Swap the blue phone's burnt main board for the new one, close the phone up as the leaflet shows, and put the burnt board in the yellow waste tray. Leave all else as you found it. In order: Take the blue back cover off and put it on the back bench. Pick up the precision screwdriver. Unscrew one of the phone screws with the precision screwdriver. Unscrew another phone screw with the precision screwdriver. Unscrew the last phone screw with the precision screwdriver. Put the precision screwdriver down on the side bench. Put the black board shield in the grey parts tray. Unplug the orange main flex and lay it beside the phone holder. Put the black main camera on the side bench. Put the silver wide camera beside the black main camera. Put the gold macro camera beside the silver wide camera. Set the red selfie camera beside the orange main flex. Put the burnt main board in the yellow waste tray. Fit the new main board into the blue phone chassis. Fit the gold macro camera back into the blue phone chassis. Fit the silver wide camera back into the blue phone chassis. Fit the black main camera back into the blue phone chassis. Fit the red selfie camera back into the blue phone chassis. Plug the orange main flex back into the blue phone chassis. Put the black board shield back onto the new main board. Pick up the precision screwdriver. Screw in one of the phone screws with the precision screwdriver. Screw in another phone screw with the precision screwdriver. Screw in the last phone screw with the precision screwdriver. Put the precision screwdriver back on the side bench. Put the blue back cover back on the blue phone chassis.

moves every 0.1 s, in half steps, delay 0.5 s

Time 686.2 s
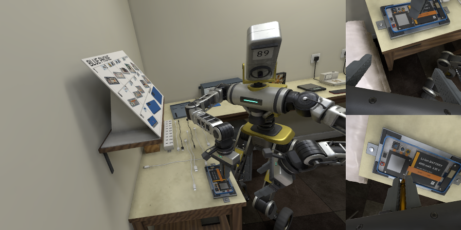C524 R531640386500600499436500577009e511590455 L558638370446579529547500588110e659604355

R488500499500464500500
R488502499500464500500
R489500501500464500500
R489500501501464502500
R488500499501466502500
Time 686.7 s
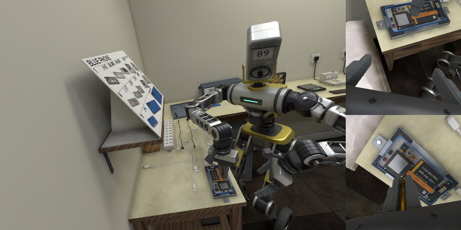C524 R529639386500600499414500551009e510589456 L558638370446579529547500588110e659604355

R490500498500466500500
R491500500500464500500
R492500502500464500500
R494502501500464500500
R494502501500464500500
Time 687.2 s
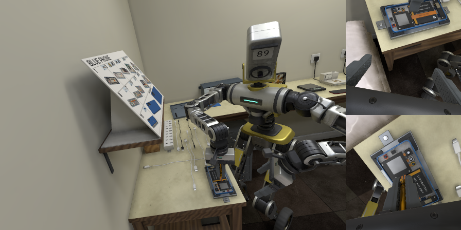C524 R526640386500600500402500518009e510589456 L558638370446579529547500588110e659604355

R496500500500464500500
R497500499500468500500
R499500498500480500500
R500500500
hold
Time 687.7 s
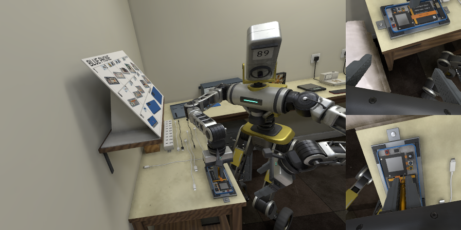C524 R524640386500600500401500483009e509589457 L558638370446579529547500588110e659604355

hold
R500502500
R500504500
R498506501
R498506501500506500500
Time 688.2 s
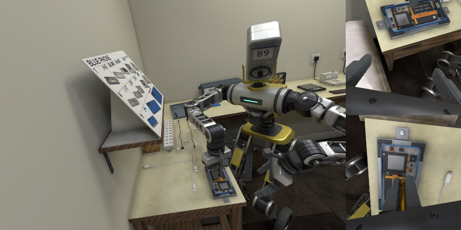C524 R523640386500600500407500464009e509589457 L558638370446579529547500588110e659604355

R498506501500540500500
R500506500500578500500
R500506500500594500500
R498506501500596500500
R497506499500596500500
R497508499500598500500
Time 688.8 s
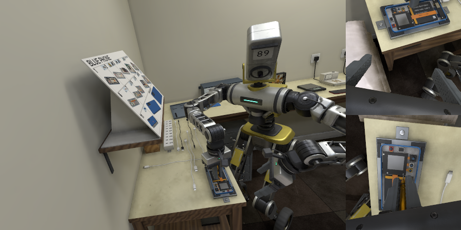C524 R523640386500600500403500477009e509589457 L558638370446579529547500588110e659604355

R500508500500598500500
R500508500500596500500
R500508500500596500500
R500508500500596500500
R499508498499596498500
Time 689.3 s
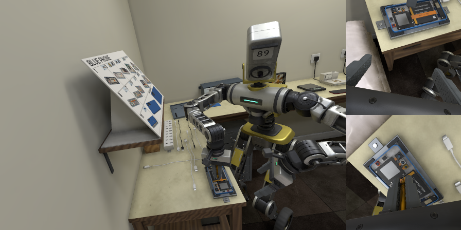C524 R523640386500600499422500563009e509590457 L558638370446579529547500588110e659604355

R499508498499596498500
R499508498500598500500
R500508500500598500500e502516499
R500508500499596498500
R500508500499588498500
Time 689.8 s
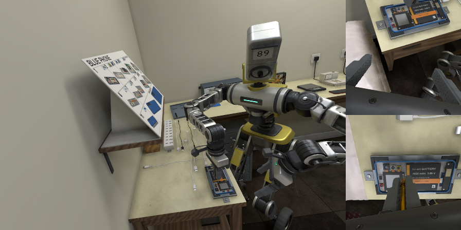C524 R523640386500600499502501600009e509590457 L558638370446579529547500588110e659604355

R499508498500556500500
hold
hold
hold
R499506498
